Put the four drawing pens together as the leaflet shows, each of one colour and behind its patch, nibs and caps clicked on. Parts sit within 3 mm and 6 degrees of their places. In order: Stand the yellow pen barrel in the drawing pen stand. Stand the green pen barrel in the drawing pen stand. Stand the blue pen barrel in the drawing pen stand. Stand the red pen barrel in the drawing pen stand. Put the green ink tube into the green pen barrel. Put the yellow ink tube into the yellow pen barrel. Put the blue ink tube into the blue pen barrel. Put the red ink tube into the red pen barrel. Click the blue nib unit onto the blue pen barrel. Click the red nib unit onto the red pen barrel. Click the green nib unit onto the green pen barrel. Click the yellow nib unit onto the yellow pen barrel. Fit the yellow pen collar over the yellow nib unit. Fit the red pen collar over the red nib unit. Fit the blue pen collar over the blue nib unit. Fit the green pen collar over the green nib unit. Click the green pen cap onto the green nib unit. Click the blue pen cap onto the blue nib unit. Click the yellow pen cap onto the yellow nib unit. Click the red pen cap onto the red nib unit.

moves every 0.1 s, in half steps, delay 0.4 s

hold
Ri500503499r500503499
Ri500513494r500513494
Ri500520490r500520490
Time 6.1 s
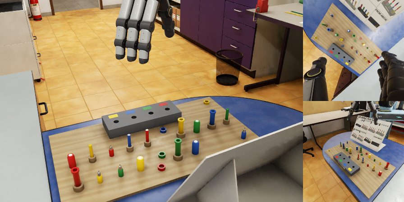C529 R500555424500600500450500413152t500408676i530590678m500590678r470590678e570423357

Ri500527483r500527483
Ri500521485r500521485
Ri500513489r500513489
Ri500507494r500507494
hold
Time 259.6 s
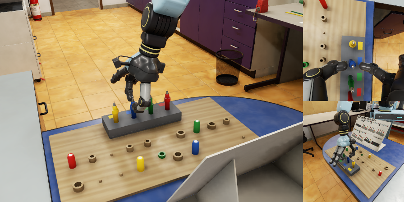C529 R483616457467594500465488593030t500472658i530624657m500525660r470622660e555462403

R508474485506462499500
R514482478506460499500
R514490473505460497500
R516496473505460497500
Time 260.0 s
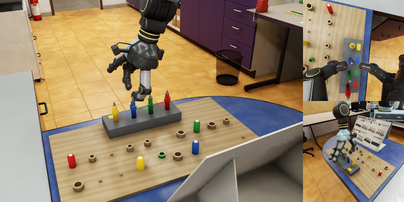C529 R483606457468595499456486589030t500472658i530624657m500525660r470622660e556456399

R517498470506462499500
R519498471506462499500
R520500468506460499500
R518500469505460497500
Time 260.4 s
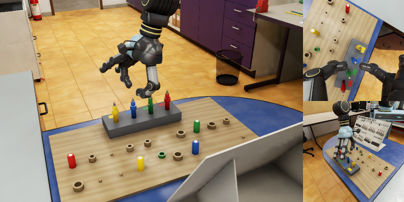C529 R485603452470595495433483572030t500472658i530624657m500525660r470622660e561453398

R518500467504462498500
R517500470504462498500
R517500470506460499500
R515500471506460499500
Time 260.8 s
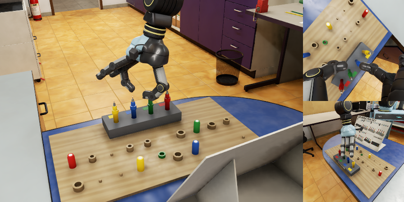C529 R488602446472596492417480553030t500472658i530624657m500525660r470622660e566452398

R516500468506462499500
R515500471505462497500
R516498468505460497500
R516498468506460499500
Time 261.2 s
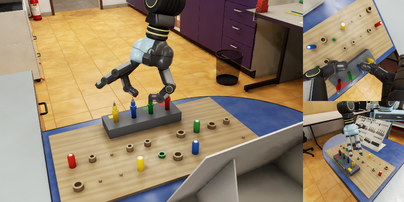C529 R492602439476596488405479523030t500472658i530624657m500525660r470622660e569451398

R520500468506462499500
R520500468505462497500
R517500470505462497500
R517500470506460499500
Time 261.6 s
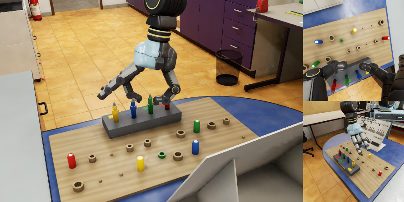C529 R495602434480597486402480499030t500472658i530624657m500525660r470622660e571449397

R515500471506460499500
R517502470505460497500
R515502471507462497500
R515506471508462498500
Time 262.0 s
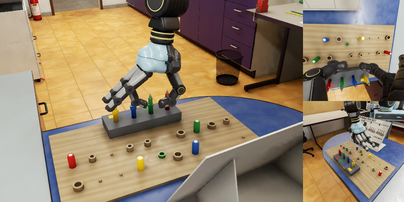C529 R499602427485598486407481468030t500472658i530624657m500525660r470622660e573447395

R513514476506462499500
R509524482505460497500
R505532491505460497500
R500534496506462499500
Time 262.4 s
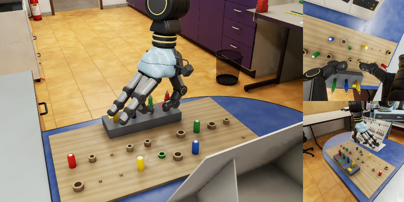C529 R503603421490599488420485442030t500472658i530624657m500525660r470622660e574446394

R500536500506462499500
R500536500506462499500
R498536501508460498500
R499534498508460498500
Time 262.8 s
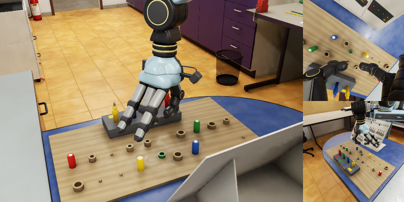C529 R505608417494599489439488421030t500472658i530624657m500525660r470622660e573447395

R499534498508462498500
R501534497506462499500
R501534497506462499500
R499534498506464499500
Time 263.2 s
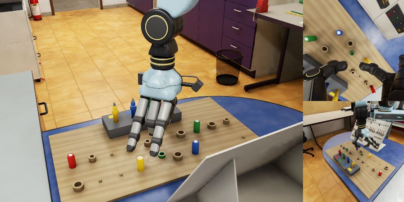C529 R505615418497600493464492407030t500472658i530624657m500525660r470622660e569451399

R496534497506470499500
R499532498504480500500
R500526500
R500514500
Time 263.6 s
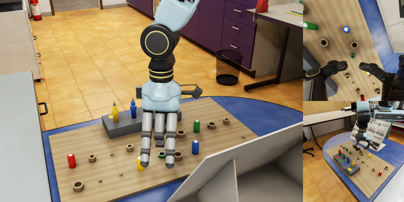C529 R505623418499600497490497401030t500472658i530624657m500525660r470622660e565455401

hold
hold
R500500500
hold
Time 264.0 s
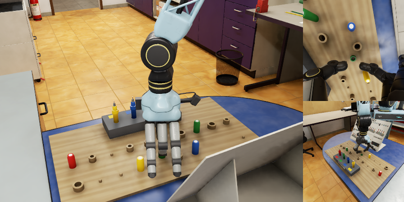C529 R504629417500600499502499400030t500472658i530624657m500525660r470622660e561459403

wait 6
R500504500
R502510499
R501512497
R499512498
R499512498
R500512500
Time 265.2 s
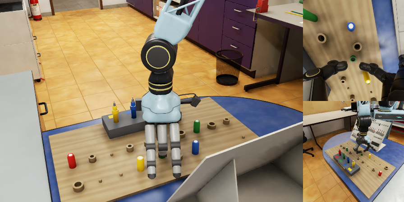C529 R505629417500600499502499400030t500472658i530624657m500525660r470622660e560459403

R501512502
R501510502
R500512500
R500512500
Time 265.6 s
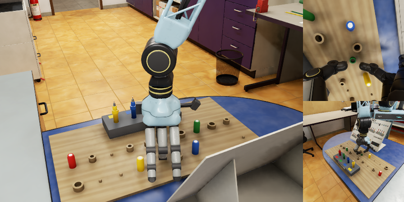C529 R504632417500600499502499400030t500472658i530624657m500525660r470622660e558461404

R500512500
R500510500
R499508498
R499506498
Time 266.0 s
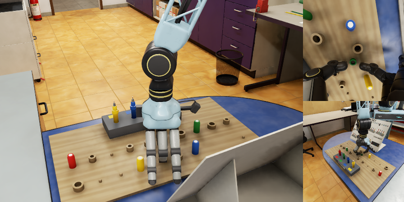C529 R505634417500600499502499400030t500472658i530624657m500525660r470622660e557463405

R500506500
R501506502
hold
R500502500
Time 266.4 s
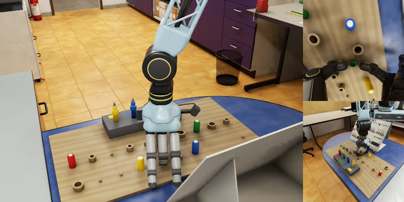C529 R505636417500600499502499400030t500472658i530624657m500525660r470622660e556464405

R500504500
hold
R500500500
hold
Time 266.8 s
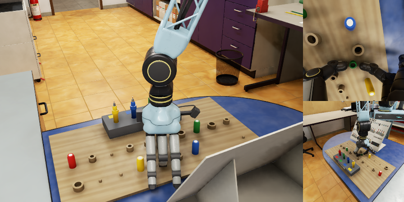C529 R505637417500600499502499400030t500473658i530624657m500525660r470622660e555465406

Rt500499500
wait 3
Rt500502500m500498500r500503497
Rt500505500m500495500
R502500499
Rm500495500
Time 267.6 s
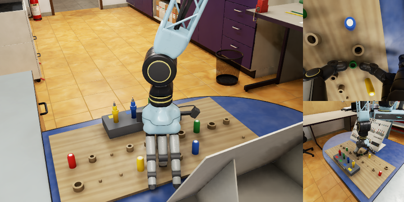C529 R504638417500600499502499400030t500472657i530624657m500525660r470622660e555465406

Rt500503500m500495500
Rm500495500
Rt500503500m500495500
Rt500499500i500500501m500499499
Rt500501499i500496504m500496498r500500499
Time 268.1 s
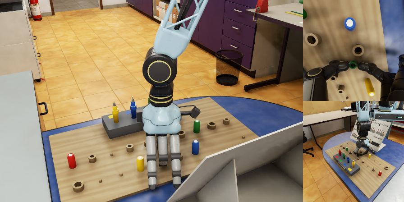C529 R505638417500600499502499400022t500476657i530624657m500521660r470621660e555465406

Ri500493506r500496503
Rt500503499i500493506m500495498r500495504
Ri500492506r500496503
Rt500504499i500492506r500496503
